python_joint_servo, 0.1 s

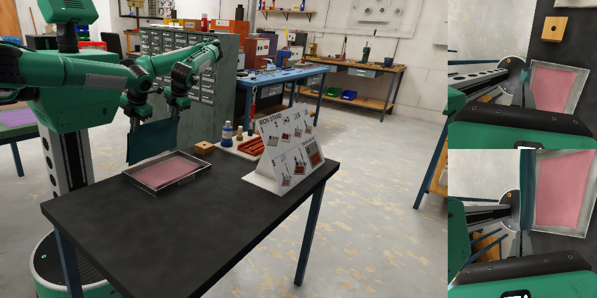R joints 108 15 -99 109 -54 75 165, 383 54 1027, -36 9 -93, 92 22 -33, 2. L joints 119 53 -113 126 121 -94 156, 380 251 1028, -36 10 -93, 93 -1 -36, 2. Torso joints 603. Base. Camera 1272 -530 1404, -57 72 -40, 77 64 6
right.servo_j([1.886, 0.258, -1.736, 1.905, -0.935, 1.303, 2.881])
right.gripper.move(0.002)
left.servo_j([2.075, 0.931, -1.976, 2.200, 2.110, -1.649, 2.719])
left.gripper.move(0.002)
torso.move(0.603)
base.move(0.000, 0.000, 0.000)

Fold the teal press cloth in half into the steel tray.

right.servo_j([1.876, 0.257, -1.732, 1.926, -0.926, 1.296, 2.881])
right.gripper.move(0.001)
left.servo_j([2.077, 0.943, -1.978, 2.227, 2.124, -1.643, 2.733])
